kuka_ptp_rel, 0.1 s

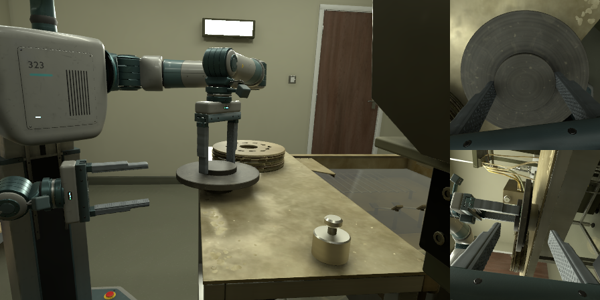R joints 3 32 -41 136 -139 24 -102, 428 41 37, 47 88 0, 0 0 -100, 81. L joints 91 48 -87 123 92 -93 75, 504 221 64, 0 0 -100, 0 -100 0, 99. Torso joints 687. Camera 988 -345 272, -62 76 -22, 77 64 2

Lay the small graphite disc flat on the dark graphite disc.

L: PTP_REL {A1 -0.10, A2 0.01, A3 -0.03, A4 -0.06, A5 -0.09, A6 0.05, A7 -0.07}
L: GRIP(117.6)
